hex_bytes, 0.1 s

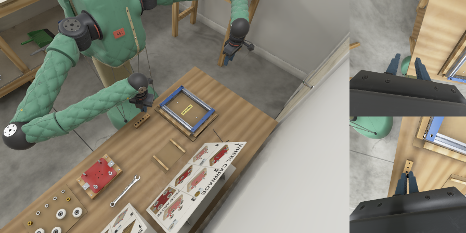R -142 880 539, 0 100 0, 97 0 -23, 7. L 312 822 825, 0 100 0, -68 0 -73, 40. Base. Camera 974, 1 87 49, 100 -2 0

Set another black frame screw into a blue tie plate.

83B8257F8800800800FFB8008057FF800800800A34800800800
